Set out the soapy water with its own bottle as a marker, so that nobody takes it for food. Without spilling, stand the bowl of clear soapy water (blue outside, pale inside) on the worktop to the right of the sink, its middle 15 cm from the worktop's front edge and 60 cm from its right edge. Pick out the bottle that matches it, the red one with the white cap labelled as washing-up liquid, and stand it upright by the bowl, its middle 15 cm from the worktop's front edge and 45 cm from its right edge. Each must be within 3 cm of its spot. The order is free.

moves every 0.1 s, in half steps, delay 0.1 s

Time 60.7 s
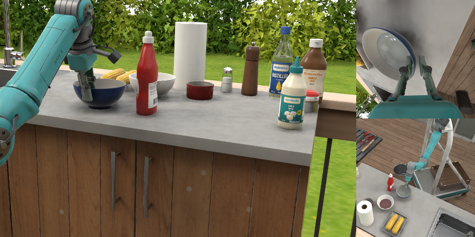C516 R442567542508594534477535409021

hold
hold
R500492496
R498486494502500498500
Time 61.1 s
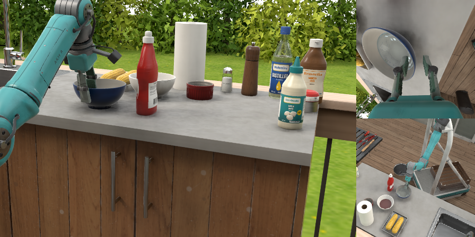C516 R442567542508594534477535409036

R498480492504500498500
R496476488506500498500
R498470486508500498500
R498466486508500498500
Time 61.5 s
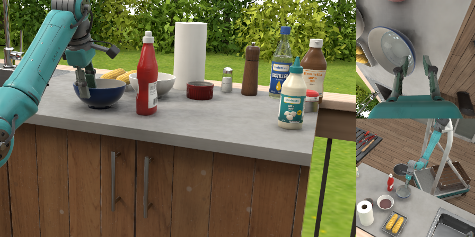C516 R442563540509592537478539410036

R496464484508500498500
R494462480510500498500
R494460478512500498500
R494462478512500498500
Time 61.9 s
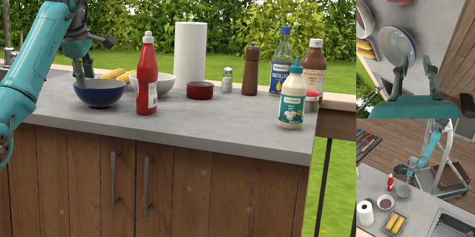C516 R441555537511589544479545414036

R496464478512500498500
R496466478512500496540
R494470476512500496540
R492472476512500498540
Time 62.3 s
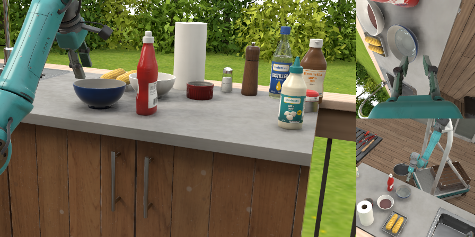C516 R440548532513584552480554418036

R494476476512500498540
R494480476512500496540
R494482478512500496540
R494486478512500498534
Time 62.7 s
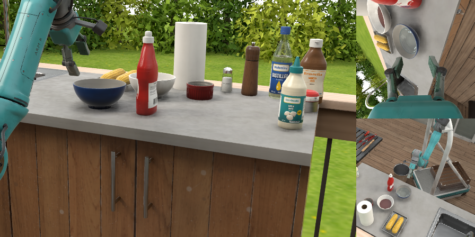C516 R438543527515578561481563425076

R494490480510500498500
R494492482508500498500
R496494484506500498500
R498496488506500498500
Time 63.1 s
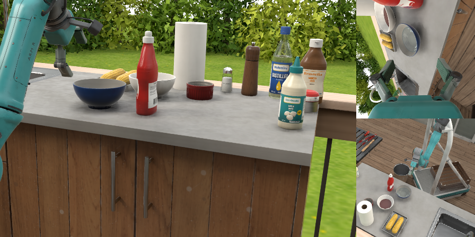C516 R437542524516574566482568428096

R498496492
R498498494502500500500
R498498496502500500500
hold
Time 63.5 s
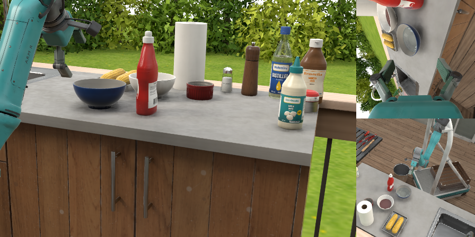C516 R437541522517572568483570430096

hold
hold
hold
hold
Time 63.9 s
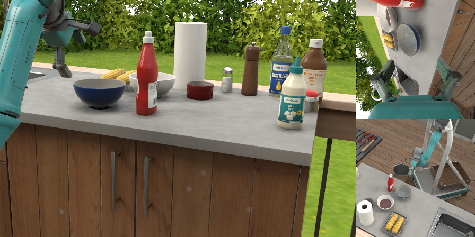C516 R437541522517572568483570430096

hold
hold
hold
hold
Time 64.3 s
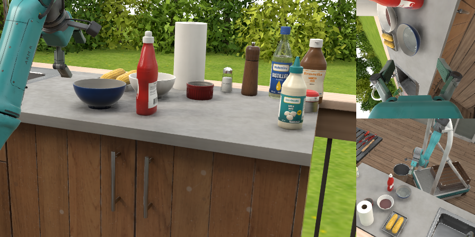C516 R437541522517572568483570430096

done
